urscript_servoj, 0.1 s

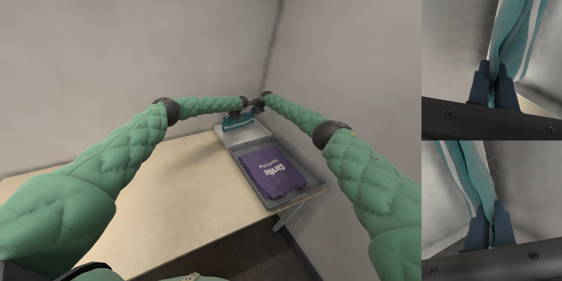R joints 78 18 -83 38 86 -47 -101, 1186 -183 173, 52 27 -81, 71 39 58, 8. L joints 84 6 -101 52 55 -70 -5, 1092 -15 172, 52 27 -81, -72 -37 -58, 8. Torso joints 779. Base. Camera 155 9 746, 74 10 -66, 13 -99 0
servoj([1.3632, 0.3094, -1.4527, 0.6601, 1.5052, -0.8217, -1.7688]) # right
rq_move(235) # right
servoj([1.4655, 0.0985, -1.7653, 0.9073, 0.9655, -1.2199, -0.0869]) # left
rq_move(237) # left
set_torso([0.779])
set_base([0.000, 0.000, 0.0000])

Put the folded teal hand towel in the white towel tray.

servoj([1.3612, 0.3034, -1.4491, 0.6506, 1.5065, -0.8144, -1.7759]) # right
rq_move(241) # right
servoj([1.4642, 0.0972, -1.7680, 0.9033, 0.9580, -1.2191, -0.0763]) # left
rq_move(243) # left
